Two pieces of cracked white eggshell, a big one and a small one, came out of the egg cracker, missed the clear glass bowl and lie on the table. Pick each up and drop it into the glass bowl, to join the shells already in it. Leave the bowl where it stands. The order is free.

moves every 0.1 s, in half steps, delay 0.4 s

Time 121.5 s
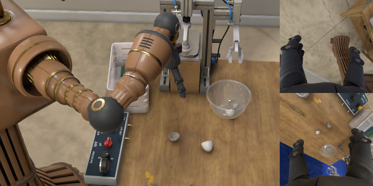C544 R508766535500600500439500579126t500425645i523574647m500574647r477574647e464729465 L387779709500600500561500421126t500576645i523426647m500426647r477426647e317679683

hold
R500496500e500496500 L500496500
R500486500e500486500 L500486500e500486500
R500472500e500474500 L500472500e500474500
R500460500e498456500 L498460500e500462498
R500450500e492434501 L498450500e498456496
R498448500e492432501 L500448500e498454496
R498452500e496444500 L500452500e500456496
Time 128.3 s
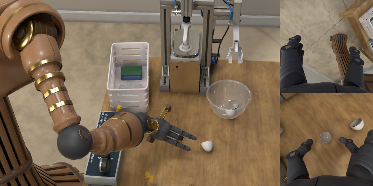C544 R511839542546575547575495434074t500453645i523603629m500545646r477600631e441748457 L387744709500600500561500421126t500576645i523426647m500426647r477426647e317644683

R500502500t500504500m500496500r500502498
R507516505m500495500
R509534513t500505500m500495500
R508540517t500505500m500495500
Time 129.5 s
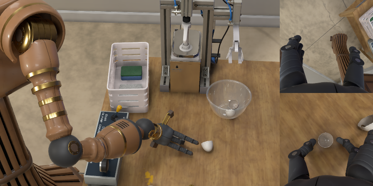C544 R514850546546575547575495434057t500461645i523603629m500536646r477599632e430768466 L387744709500600500561500421126t500576645i523426647m500426647r477426647e317644683

Rt500505500m500495500
Rt500505500m500495500
Rt500505500m500495500
Rt500505500m500495500
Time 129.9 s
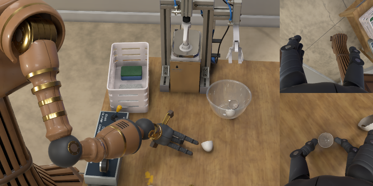C544 R514850546546575547575495434045t500467645i523603629m500529647r477599632e430768467 L387744709500600500561500421126t500576645i523426647m500426647r477426647e317644683

Rt500501500m500499500
Rt500502499i500497502m500497499r500502498
Ri500495504r500500499
Rt500503500i500495504m500495499
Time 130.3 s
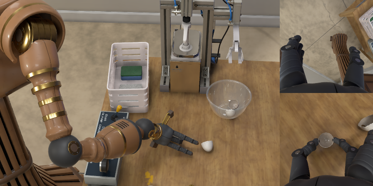C544 R514850546546575547575495434035t500472645i523603629m500525647r477599632e430768467 L387744709500600500561500421126t500576645i523426647m500426647r477426647e317644683

Rt500503500r500500499
R500496500i500497503
R504484502
R508470503
R521452508500500498500
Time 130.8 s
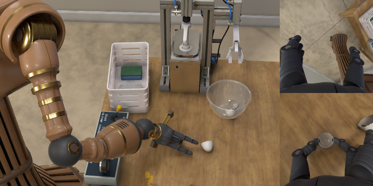C544 R514850546546575547575495434034t500472645i523599632m500524647r477597634e430768467 L387744709500600500561500421126t500576645i523426647m500426647r477426647e317644683

R536440514500498496500i500501499r500504497
R553434525500498496500
R564432532499498494500
R572434535499498492500i500499501
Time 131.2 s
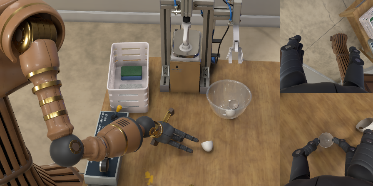C544 R515846546546575547575495434034t500472645i523596635m500524647r477594636e432766465 L387744709500600500561500421126t500576645i523426647m500426647r477426647e317644683

R576440536499496492500
R578446538499496494500
R580454540499498494500i500501499
R585466544499498492500
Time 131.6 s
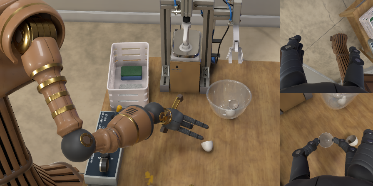C544 R525832551548574547576492435034t500472645i523597634m500524647r477597634e442760465 L387744709500600500561500421126t500576645i523426647m500426647r477426647e317644683

R587476545501498492500
R587492547501498490500i500500499 L500500500
R585510548499498490500i500499501
R569530543i500498502
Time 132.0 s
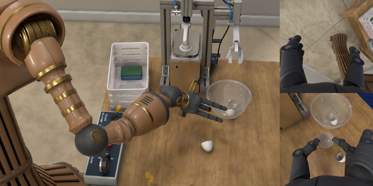C544 R543820560551572548577488437034t500472645i523596635m500524647r477598633e450767476 L387744709500600500561500421126t500576645i523426647m500426647r477426647e317644683

R552542535500500496500
R532542523i500500499
R517534512
R506518503
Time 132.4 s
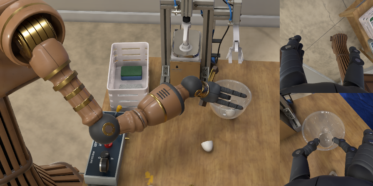C544 R563818571554568550577483439034t500472645i523597634m500524647r477598633e457778498 L387744709500600500561500421126t500576645i523426647m500426647r477426647e317644683

hold
hold
R500500500
R500500500t500502499i500504497m500497499
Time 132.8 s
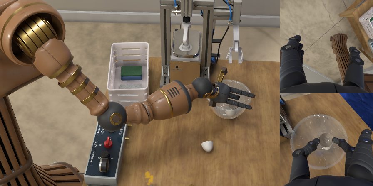C544 R571827577555567550577482439034t500472645i523594636m500524647r477598633e461781512 L388744709500600500561500421126t500576645i523426647m500426647r477426647e317644683

R498496498t500501500i500502499m500499500
R498494496t500499500i500501500m500501500
R497492494t500498500m500502500
R495490494t500496500i500499501m500503500
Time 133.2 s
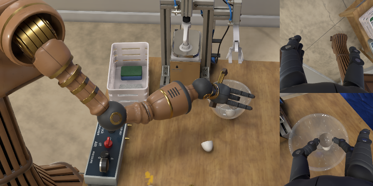C544 R571828577555567549577482439034t500472645i523593637m500524647r477598633e461781513 L387744709500600500561500421126t500576645i523426647m500426647r477426647e317644683

R493486493t500495500m500504500
R491482487498498500500t500489500i500505496m500512500r500502498
R481472468496494500500t500484500i500506495m500518500r500503497
R468466445494488503500i500506495r500504497
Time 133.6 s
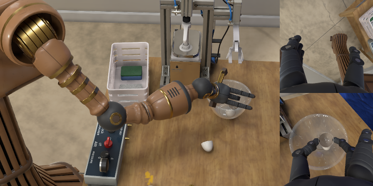C544 R571827576555567549577482439036t500471645i523594637m500525647r477598633e461781512 L387744709500600500561500421126t500576645i523426647m500426647r477426647e317644683

R456478426490482505500i500506495
R453496414489478507500
R453512412489476507500i500503497r500502498
R453522412489474507500
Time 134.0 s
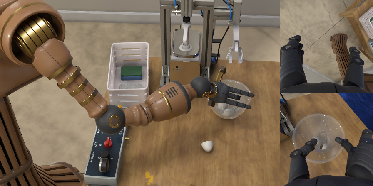C544 R568822572554568549578481441056t500462645i523596635m500536647r477598633e460780505 L388744709500600500561500421126t500576645i523426647m500426647r477426647e317644683

R453532416487474507500i500501499r500501499
R456538420487474507500i500504497
R460540428489476507500
R468538439488480505500i500502498 L498498498
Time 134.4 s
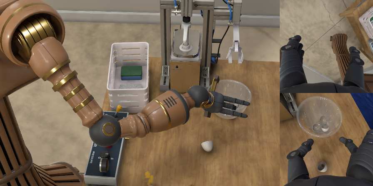C544 R558821554543574551587480455073t500454645i523602630m500545647r477601630e458769484 L387744709500600500561500421126t500576645i523426647m500426647r477426647e317644683

R475534456490484505500
R485530471494488505500
R495518486496494502500
hold
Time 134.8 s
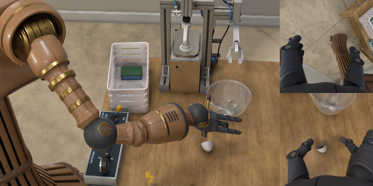C544 R548829537530581550595481475074t500453645i523602629m500545647r477602629e456759473 L387744709500600500561500421126t500576645i523426647m500426647r477426647e316645683

R498498500
hold
R500502500t500503500m500496500
R503522506t500504500
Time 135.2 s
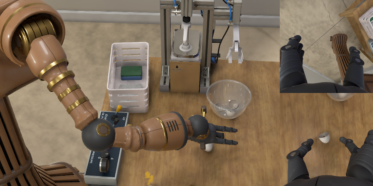C544 R544836530523584549597482485074t500453645i523603629m500545647r477602629e455759473 L388744709500600500561500421126t500576645i523426647m500426647r477426647e317644683

R505542510m500496500
R505548512t500504500m500495500
R503542510t500504500m500495500
R501530506t500504500m500495500
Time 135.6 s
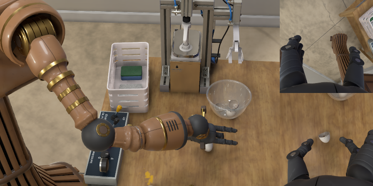C544 R544836530523584548597482485073t500454645i523603629m500545647r477602629e455759473 L387744709500600500561500421126t500576645i523426647m500426647r477426647e317644683

R500518504t500504500m500495500
R500510502500500500500t500505500m500495500
Rt500505500m500495500 L500500500
Rt500505500m500495500
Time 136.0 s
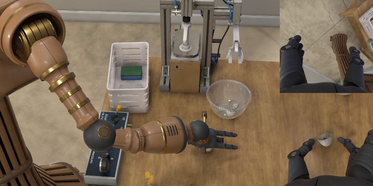C544 R545845532523584548597483485063t500458645i523603629m500539647r477602629e454768480 L388744709500600500561500421126t500576645i523426647m500426647r477426647e317644683

R500498500t500505500m500494500
Rt500505500m500494500
Rt500506500m500494500
Rt500506500m500494500
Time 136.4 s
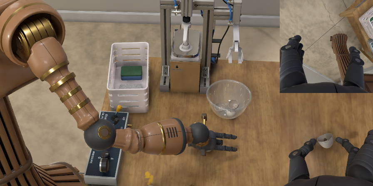C544 R545848533523584549597482485053t500463645i523603629m500533647r477602629e454770483 L387744709500600500561500421126t500576645i523426647m500426647r477426647e317644683

Rt500506500m500494500
Rt500502499m500497499
Rt500502499i500497503m500495498r500497502
R498498498i500495504r500496504
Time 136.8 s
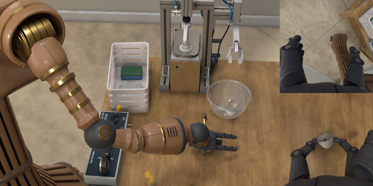C544 R545848533523584548597482485041t500468645i523603629m500527647r477602629e454770483 L387744709500600500561500421126t500576645i523426647m500426647r477426647e317644683

Rm500496499r500495504
Rm500497499r500496503
R502500504i500497502
hold
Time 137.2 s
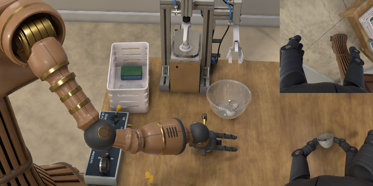C544 R545848533523585548597482485037t500470645i523603629m500525647r477602630e454770482 L388744709500600500561500421126t500576645i523426647m500426647r477426647e317644683

Ri500498502r500499501
hold
R498500496
R500492498
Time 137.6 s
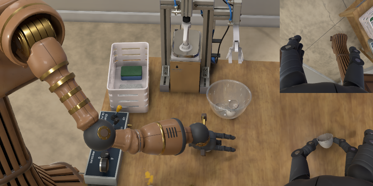C544 R545848533523584548597482485037t500470645i523597633m500525647r477596634e454770483 L387744709500600500561500421126t500576645i523426647m500426647r477426647e317645683

R502476502
R507458507500500498500
R512442517500500496500
R521430530497498492500
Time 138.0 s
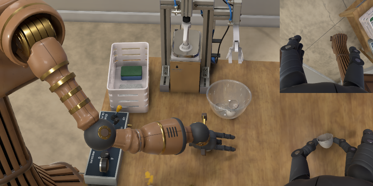C544 R545848533523584548597482485037t500470645i523596635m500525647r477595635e454770483 L387744709500600500561500421126t500576645i523426647m500426647r477426647e317645683

R531424543497498488500
R536426555497498486500
R539432564494498483500
R542444572494500481500
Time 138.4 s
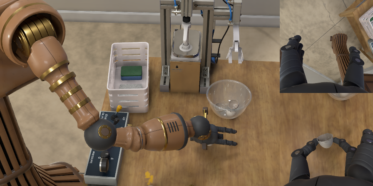C544 R547839535524584548597481485037t500470645i523595635m500525646r477595635e455766479 L387744709500600500561500421126t500576645i523426647m500426647r477426647e317644683

R544456578494500479500
R545472584493498475500
R543490588491496473500
R541508586491498469500
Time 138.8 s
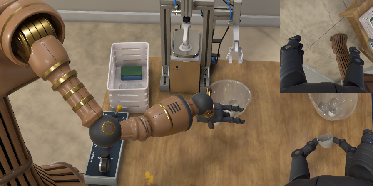C544 R555823546533583546594470487037t500470645i523595635m500525646r477595635e460765482 L387744709500600500561500421126t500576645i523426647m500426647r477426647e317644683

R538522579491498467500
R531536565491498471500
R525542552494498477500
R522542536497500486500
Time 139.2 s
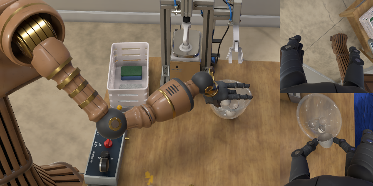C544 R564817562545579542589455490037t500470645i523595635m500525646r477595635e462775500 L387744709500600500561500421126t500576645i523426647m500426647r477426647e317644683

R516538520497500494500
R509526511
R502512504
hold
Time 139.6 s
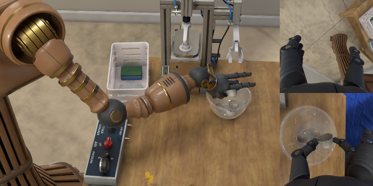C544 R573824580561569538576435496037t500470645i523595635m500525646r477595635e461783518 L387744709500600500561500421126t500576645i523426647m500426647r477426647e317644683

hold
hold
hold
R500496498t500501500m500498500
